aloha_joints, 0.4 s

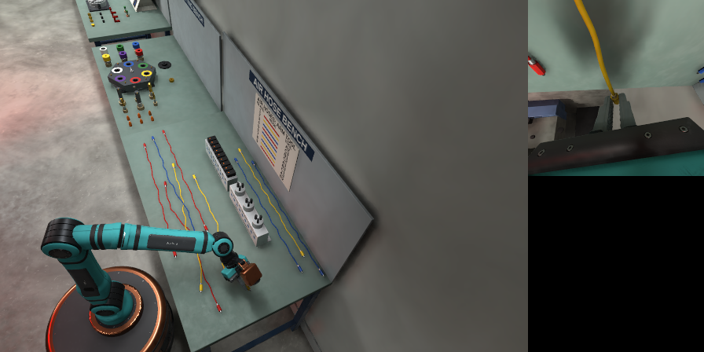R joints 31 -3 111 -42 50 71, 558 -434 89, 11 -66 -74, 99 17 0, 12. Base. Camera 204 -811 1450, 45 45 -77, 78 -62 9
[0.544, -0.050, 1.940, -0.733, 0.865, 1.237, 0.11, 0.000, 0.000, 0.000]

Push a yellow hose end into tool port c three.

[0.506, -0.134, 1.995, -0.542, 0.691, 0.837, 0.00, 0.000, 0.000, 0.000]
